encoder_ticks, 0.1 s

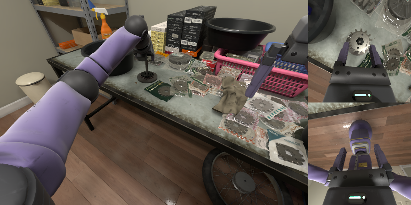R joints 134 19 -82 81 -63 111 -110, 376 -33 213, 0 0 -100, 0 -100 0, 68. L joints 90 45 -46 65 41 -81 -147, 574 362 110, 60 30 -74, 44 -90 0, 50. Torso joints 155. Camera 163 48 329, 61 40 -68, 55 -83 0
3568,2264,1115,2974,1333,3306,791,68,3072,2564,1524,2788,2513,1129,372,50,155

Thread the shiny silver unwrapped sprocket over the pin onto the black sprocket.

3568,2264,1115,2974,1333,3305,791,68,3037,2572,1524,2802,2509,1154,387,40,155
